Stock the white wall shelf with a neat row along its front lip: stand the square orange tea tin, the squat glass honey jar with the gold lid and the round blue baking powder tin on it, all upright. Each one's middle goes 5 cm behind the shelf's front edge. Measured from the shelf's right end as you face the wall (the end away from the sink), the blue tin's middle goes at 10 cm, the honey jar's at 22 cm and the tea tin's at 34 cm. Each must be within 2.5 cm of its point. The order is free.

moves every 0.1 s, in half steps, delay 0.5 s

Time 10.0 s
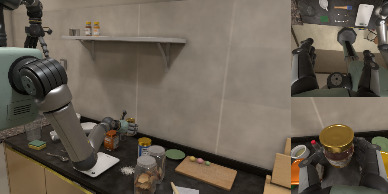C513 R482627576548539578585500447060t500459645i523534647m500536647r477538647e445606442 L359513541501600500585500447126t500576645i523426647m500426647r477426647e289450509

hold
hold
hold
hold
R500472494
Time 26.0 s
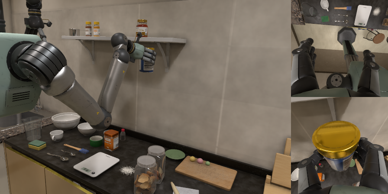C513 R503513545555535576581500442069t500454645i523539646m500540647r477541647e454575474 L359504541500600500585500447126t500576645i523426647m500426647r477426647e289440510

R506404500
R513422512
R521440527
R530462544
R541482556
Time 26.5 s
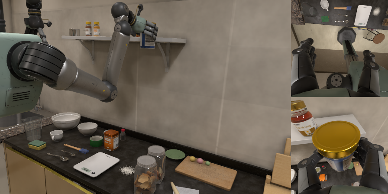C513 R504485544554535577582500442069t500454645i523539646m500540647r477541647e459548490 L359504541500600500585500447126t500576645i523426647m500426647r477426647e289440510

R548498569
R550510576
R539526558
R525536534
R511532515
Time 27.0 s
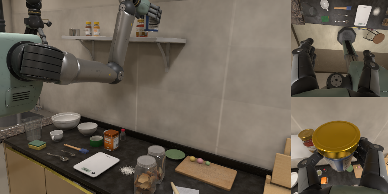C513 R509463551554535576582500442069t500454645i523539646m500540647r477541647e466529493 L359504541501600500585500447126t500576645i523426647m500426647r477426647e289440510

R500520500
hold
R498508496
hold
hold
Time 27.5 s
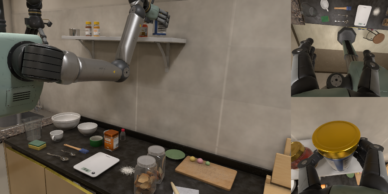C513 R521468568554535576582500442069t500454645i523539646m500540647r477541647e471528489 L359504541500600500585500447126t500576645i523426647m500426647r477426647e289440510

R500502497t500514499i500493499m500492499r500490499
R501496496t500501500i500501500m500500501r500500501
R500496494t500499500m500501500r500501500
R498496496i500501500m500501500
Rt500499500i500501500m500501500r500501500
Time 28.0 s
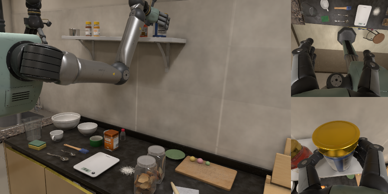C513 R520470568554534577582500442069t500454645i523539646m500540647r477541647e472530489 L359504541501600500585500447126t500576645i523426647m500426647r477426647e289440510

Ri500501500m500501500r500501500
Rt500496500i500505500m500505500r500505500
Rt500492500i500511500m500510500r500509500
R500498494t500490500i500512500m500511500r500510500
Rt500494500
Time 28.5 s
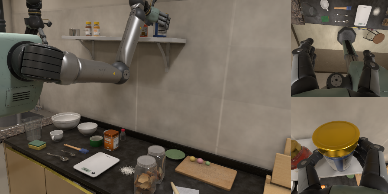C513 R521470568554535577582500442073t500451645i523541647m500542647r477543647e471529489 L359504541500600500585500447126t500576645i523426647m500426647r477426647e289440510

Rt500498500
Rt500501500
hold
hold
R491498486
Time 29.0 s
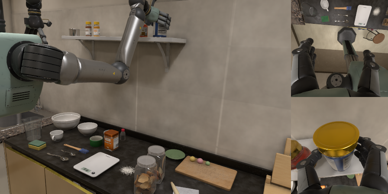C513 R521469568554535577582500442088t500445645i523549647m500550647r477551647e471529489 L359504541501600500585500447126t500576645i523426647m500426647r477426647e289440510

R480494471
R464490448
R452490428
R446498426500498500500e464520518
R448506433t500501500m500500499r500499500
R451522450499496501500m500499500
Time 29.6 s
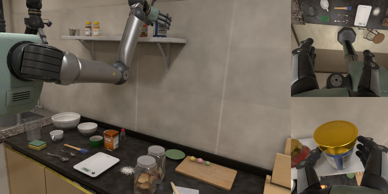C513 R520469567554535577582500442092t500444645i523553647m500554647r477554647e471530489 L359504541500600500585500447126t500576645i523426647m500426647r477426647e289440510

R453536462
R458552475499494501500
R461566483497494500500
R462580495497494500500
R459592503499492501500e450582478
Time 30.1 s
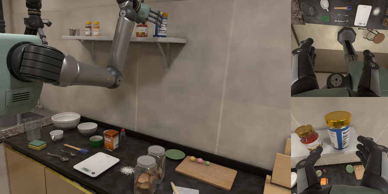C513 R506469549553534578582500443092t500444645i523553647m500554647r477554647e463536493 L359504541501600500585500447126t500576645i523426647m500426647r477426647e289440510

R461598507499492501500
R465596506499492501500e467588453
R461598504499492501500e471586443
R458596502499492501500e465580441
R459596503499492501500e463574436
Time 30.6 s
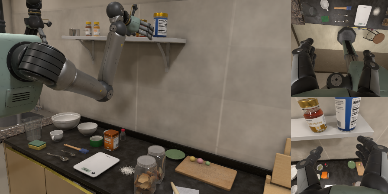C513 R495487545549535580586500448091t500445645i523553647m500553647r477553647e453551492 L359504541500600500585500447126t500576645i523426647m500426647r477426647e289440510

R459598506499492501500e470570429
R461596507499492501500e483564421
R461598507500492500500e499558412
R465598509500492500500e528548401
R465598511499492501500
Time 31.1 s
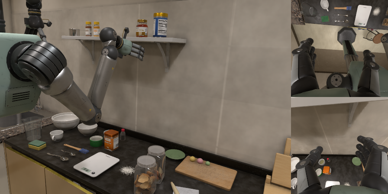C513 R483514548542536583589500455091t500445645i523553647m500553647r477553647e442575479 L359504541501600500585500447126t500576645i523426647m500426647r477426647e289440510

R464598510499492501500
R462596509499492501500e622482392
R462598511499490501500e614460415
R461598513500490500500e594452442
R461596510500492500500e555464467
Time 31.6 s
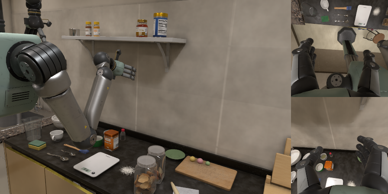C513 R474539551537537585592500460091t500445645i523553647m500553647r477553647e442592455 L359504541501600500585500447126t500576645i523426647m500426647r477426647e289440510

R458598505500492500500e522486479
R458598505500494500500e500502489
R462598506e482516499
R462596506500504500500e462526514
R461598507500512500500e443534529
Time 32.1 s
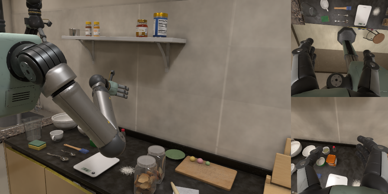C513 R464566554530538587594500467091t500445645i523554647m500553647r477553647e473585429 L359504541500600500585500447126t500576645i523426647m500426647r477426647e289440510

R462594509500518500500e434536537
R459596509500518500500e425536537
R459596509500518500500e422532534
R461596507500518500500e419526534
R461596507500518500500e418522533
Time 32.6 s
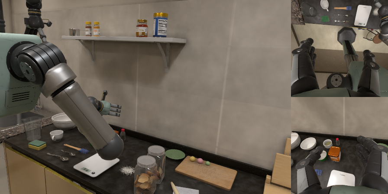C513 R452596557529539587595501469091t500445645i523554647m500553647r477553647e472586427 L359504541500600500585500447126t500576645i523426647m500426647r477426647e289440510

R462592509500516500500e419518534
R469572507e440510527
R476552502
R489526500499500501500
R497508497
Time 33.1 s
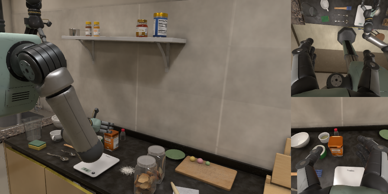C513 R441624560543539581588501453091t500445645i523554647m500553647r477553647e452595436 L359504541501600500585500447126t500576645i523426647m500426647r477426647e289440510

hold
hold
hold
hold
R501498499
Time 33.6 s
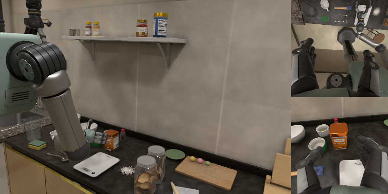C513 R435639562547539579586500448091t500445645i523554647m500553647r477553647e438598441 L359504541501600500585500447126t500576645i523426647m500426647r477426647e289440510

R503498500
hold
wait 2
R507506510
R515516525
R527526544
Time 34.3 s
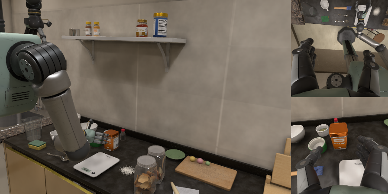C513 R435639561547540579586500448091t500445645i523554647m500553647r477553647e438598441 L359504541501600500585500447126t500576645i523426647m500426647r477426647e289440510

R536534558e491484551
R541536565500500500500e487480561
R539536563e481476564
R530530553e480476557
R526520540t500501500i500498500r500499500
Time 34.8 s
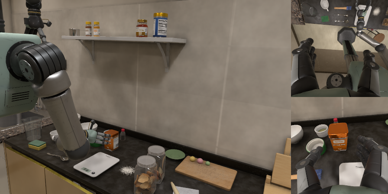C513 R437641564547539579586500448091t500445645i523554647m500553647r477553647e438597443 L359504541501600500585500447126t500576645i523426647m500426647r477426647e289440510

R520514529t500505500i500495500m500496500r500496500
R515508519t500508500i500491500m500492500r500492500
R509504508t500511500i500489500m500489500r500490500
Rt500509500i500488500m500489500r500489500
R500498497t500507500i500489500m500489500r500488500
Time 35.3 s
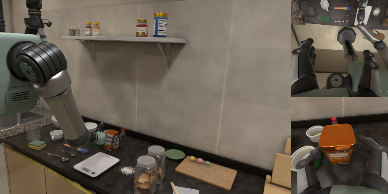C513 R447650581548539579585500448091t500445645i523554647m500553647r477553647e433592459 L359504541501600500585500447126t500576645i523426647m500426647r477426647e289440510

Rt500497500i500501500m500501500r500501500
Rt500508500i500497500m500498500r500498500
Rt500520498i500492499m500493499r500494499
Rt500526497i500488499m500488499r500488499
Rt500523497i500487499
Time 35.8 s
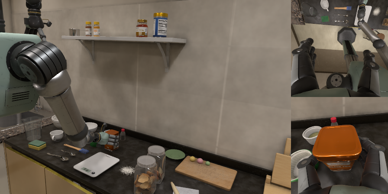C513 R450653587547539579586500448072t500453645i523542647m500542647r477542647e430588465 L359504541501600500585500447126t500576645i523426647m500426647r477426647e289440510

Rt500527494i500481497m500482497r500482497
hold
hold
Rt500528495
hold
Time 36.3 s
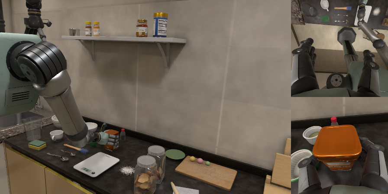C513 R450653587547539579586500448069t500455645i523541647m500542647r477542647e430588465 L359504541501600500585500447126t500576645i523426647m500426647r477426647e289440510

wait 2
R500480494
R498458496
R498428493e539508476
R494406489e547508473
R494396486e544504476
R494398486e536500484
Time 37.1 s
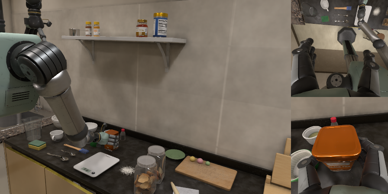C513 R450653586547540579586500448068t500455645i523539646m500540646r477540646e430588465 L359504541501600500585500447126t500576645i523426647m500426647r477426647e289440510

R495416487e525498493
R497442492e514496499
R497470497e504496504
R501486499e502498504
hold
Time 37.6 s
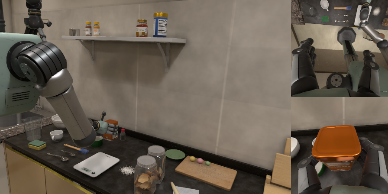C513 R449634585547540579586500448068t500455645i523539646m500540646r477540646e440591458 L359504541501600500585500447126t500576645i523426647m500426647r477426647e289440510

hold
R501476496
R501452496500498500500
R502426491500494500500e530492497
R504406487500492500500e541488497
R504394487500492500500e540486501
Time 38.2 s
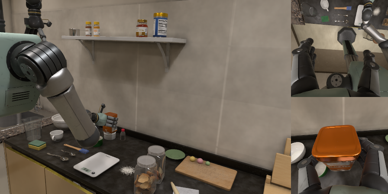C513 R448621583547540579586500448068t500455645i523539646m500540646r477540646e444590456 L359504541501600500585500447126t500576645i523426647m500426647r477426647e289440510

R505390488500492500500e534482507
R504388490500492500500e530480511
R501390493501492499500e526478516
R503392494501494499500e521476522
R505390494501496501500e520472529
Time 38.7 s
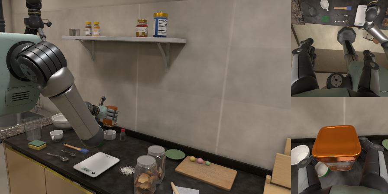C513 R449606582545540580587500451068t500455645i523539646m500540646r477540646e450589455 L359504541501600500585500447126t500576645i523426647m500426647r477426647e289440510

R505392494e524462539
R505396491500502500500
R505394491500504500500
R504392490500506500500
R501392490500506500500
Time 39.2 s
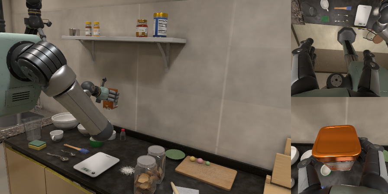C513 R450577580539539583591500458068t500455645i523539646m500540646r477540646e459583459 L359504541501600500585500447126t500576645i523426647m500426647r477426647e289440510

R501390490500504500500
R500392489500504500500
R500390489500506500500
R502390491
R504388493500504500500
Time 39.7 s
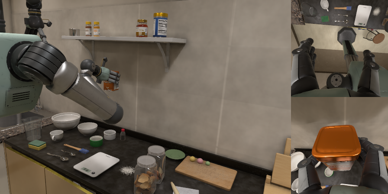C513 R451551579539539583590501457068t500455645i523539646m500540646r477540646e469566471 L359504541501600500585500447126t500576645i523426647m500426647r477426647e289440510

R504392490500504500500
R501390487500504500500
R502390486500506500500
R502390489
R501394490503504500500
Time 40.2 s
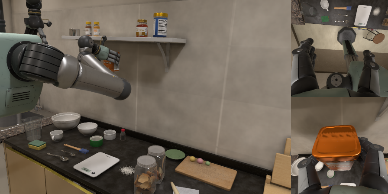C513 R452519577544539581588500453068t500455645i523539646m500540646r477540646e474544482 L359504541501600500585500447126t500576645i523426647m500426647r477426647e289440510

R501398490501504501500
R507408498
R515416511501502499500
R524436525
R531452537
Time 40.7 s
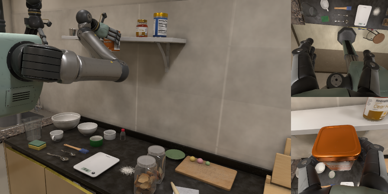C513 R452490575547540579586500449068t500455645i523539646m500540646r477540646e470526490 L359504541500600500585500447126t500576645i523426647m500426647r477426647e289440510

R540474551
R545488563
R547504570
R545516569
R535528548
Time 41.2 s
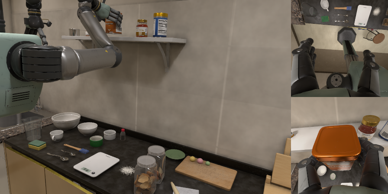C513 R455466578549540578585500447068t500455645i523539646m500540646r477540646e461512496 L359504541501600500585500447126t500576645i523426647m500426647r477426647e289440510

R519532523
R512528505503500500500
R506520497
R501508493
R500506494
